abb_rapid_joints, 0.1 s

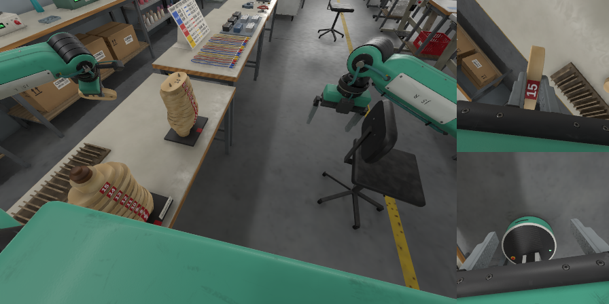R joints 82 41 -74 97 -95 101 -120, 611 -208 1054, 0 0 -100, -9 -100 0, 110. L joints 116 80 -117 105 -120 78 -35, 581 599 1077, 38 43 -82, -78 -32 -53, 19. Torso joints 675. Base. Camera 128 18 1458, 59 13 -80, 22 -98 0
T_ROB_R: MoveAbsJ [81.8,40.9,-74.4,97.3,-94.8,100.7,-120.0], vmax, fine, tool0;
T_ROB_R: g_MoveTo 110.0;
T_ROB_L: MoveAbsJ [116.1,80.0,-117.3,105.3,-120.4,78.1,-34.7], vmax, fine, tool0;
T_ROB_L: g_MoveTo 19.1;
Set_torso [675.1];
Set_base [0.0,0.0,0.0];

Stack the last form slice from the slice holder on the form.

T_ROB_R: MoveAbsJ [81.9,40.9,-74.3,97.3,-94.7,100.8,-120.0], vmax, fine, tool0;
T_ROB_L: MoveAbsJ [117.4,75.7,-117.2,110.8,-125.9,84.9,-20.3], vmax, fine, tool0;
T_ROB_L: g_MoveTo 0.0;
Set_torso [674.2];
Set_base [0.0,-0.2,0.0];
